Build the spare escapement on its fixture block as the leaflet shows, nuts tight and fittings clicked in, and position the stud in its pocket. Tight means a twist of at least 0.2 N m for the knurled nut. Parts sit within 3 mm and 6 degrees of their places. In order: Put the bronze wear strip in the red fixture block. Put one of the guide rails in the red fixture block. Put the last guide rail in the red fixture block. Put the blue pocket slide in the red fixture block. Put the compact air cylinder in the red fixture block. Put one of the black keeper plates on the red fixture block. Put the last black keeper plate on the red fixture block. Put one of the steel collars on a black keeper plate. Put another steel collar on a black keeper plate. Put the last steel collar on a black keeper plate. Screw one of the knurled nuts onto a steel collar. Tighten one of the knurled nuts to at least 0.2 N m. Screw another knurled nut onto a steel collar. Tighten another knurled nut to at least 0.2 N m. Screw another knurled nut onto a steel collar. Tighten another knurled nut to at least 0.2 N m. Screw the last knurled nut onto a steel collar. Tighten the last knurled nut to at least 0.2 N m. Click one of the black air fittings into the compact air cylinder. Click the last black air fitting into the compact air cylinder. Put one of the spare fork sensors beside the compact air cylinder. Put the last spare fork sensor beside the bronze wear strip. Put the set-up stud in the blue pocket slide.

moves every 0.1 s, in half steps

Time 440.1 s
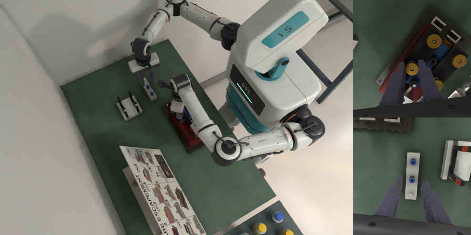C565 R455802436502600500409502458038e492741501 L495796388501600500536500593025e534731323

L502500501500586500500
L502498501500568500500
L502498501500538500500
L502498501500512500500
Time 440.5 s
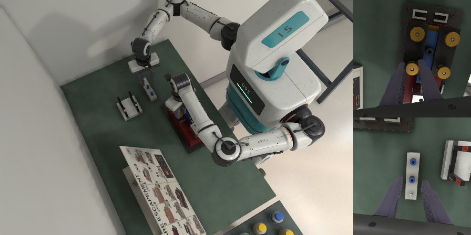C565 R455802436502600500409502458038e492741501 L495796389501600499570500571025e534731323

L502498501500502500500
hold
L502498501500500500515
L502498501500500500509
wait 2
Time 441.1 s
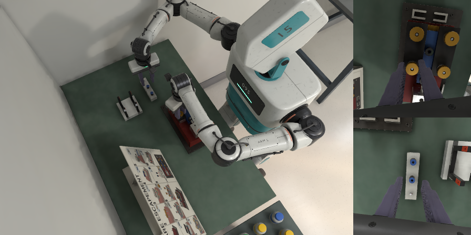C565 R455802436502600500409502458038e492741501 L495795389501600499571500571034e534731323

hold
hold
L498502499500496500500
L500500500500484500500
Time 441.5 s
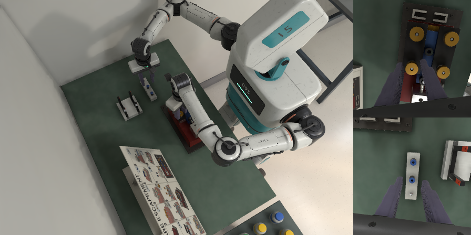C565 R455802436502600500409502458038e492741501 L495795389501600499569500573034e534731323

L500500500500468500500
L500500500500448500500
L500500500500430500500
L500500500500416500500
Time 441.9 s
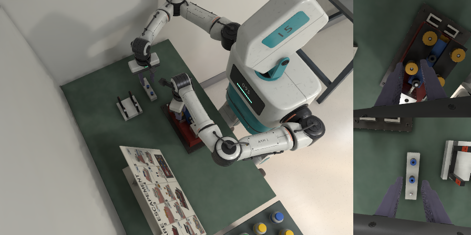C565 R455802436502600500409502458038e492741501 L495795388501600500531500595034e534731323

L500500500500406500500
L500500500500400500500
L500500500500400500500
L500500500500400500500
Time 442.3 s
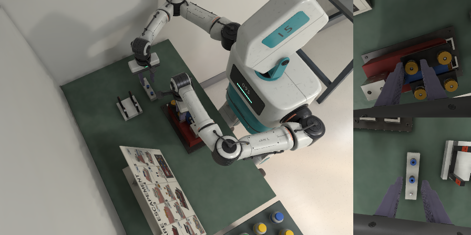C565 R455802436502600500409502458038e492741501 L496795387501600500457500590034e534729323

L500500500502400501500
L500500500502400501500
L500500500500400500500
L500500500500400500500
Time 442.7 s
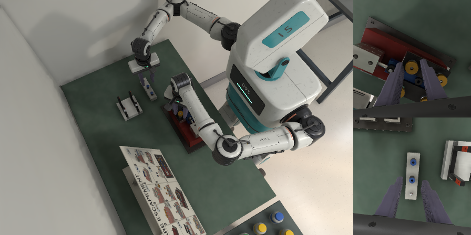C565 R455802436502600500409502458038e492741501 L497795387500600501406500535034e534728323

L502500501500398500500
L501500498500398500500
L500500500502400501500
L500498500502400501500e504482499
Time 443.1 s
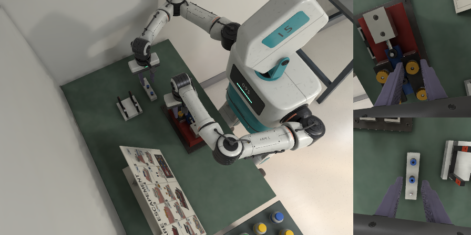C565 R455802436502600500409502458038e492741501 L499795388499600501409500459034e534726323

Re501496503 L500498500500400500500
L498500499500400500500
L499500502500400500500
L500502500500400500500
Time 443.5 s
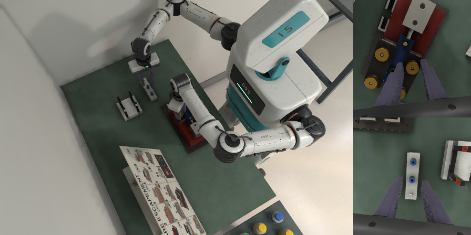C565 R455802436502600500409502458038e492741501 L499795389499600500463500407034e535722324

L500500500500400500500
L500500500500400500500
L500500500500400500500
L500500500500400500500
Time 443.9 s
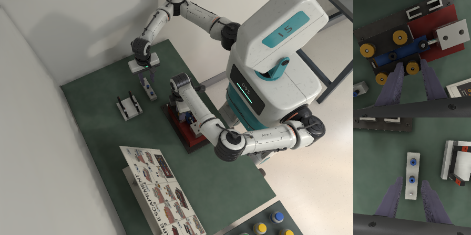C565 R455802436502600500409502458038e492741501 L498795390499600499538500407034e535719325

L500498500500400500500
L500500500500400500500
L500500500499400502500
L502500501500400500500
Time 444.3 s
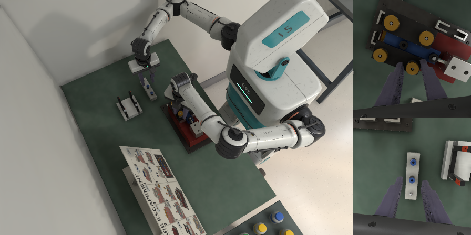C565 R455802436502600500409502458038e492741501 L497795390499600499592500460034e536716325

L500500500500402500500
L499500497500414500500
L501500498500432500500
L500500500500462500500
